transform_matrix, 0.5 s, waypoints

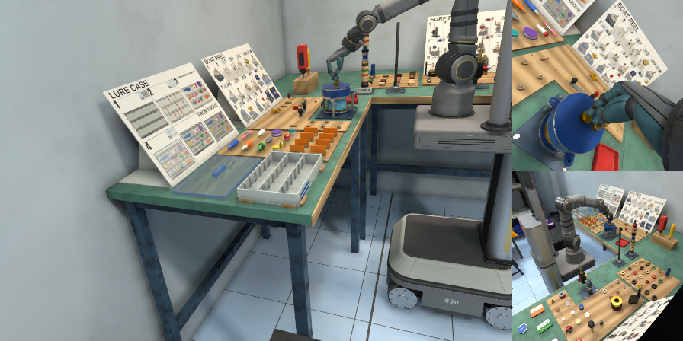R 460 58 938, 1 0 -100, 100 -1 1, 0, tips 13 49 99, 19 38 103, 4 33 100. Base. Camera 167 1428 1223, 40 -82 -42, -91 -39 -11
matrix: 0.005 1.000 0.005 0.460 1.000 -0.005 -0.001 0.058 -0.001 0.005 -1.000 0.938; gripper: 0.000; thumb: 0.013 0.049 0.099; index: 0.019 0.038 0.103; middle: 0.004 0.033 0.100
base: 0.000 0.000 0.000

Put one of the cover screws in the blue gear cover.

matrix: 0.006 1.000 0.003 0.549 0.995 -0.005 -0.101 0.019 -0.101 0.003 -0.995 0.922; gripper: 0.001; thumb: 0.017 0.068 0.086; index: 0.015 0.027 0.097; middle: 0.003 0.026 0.095
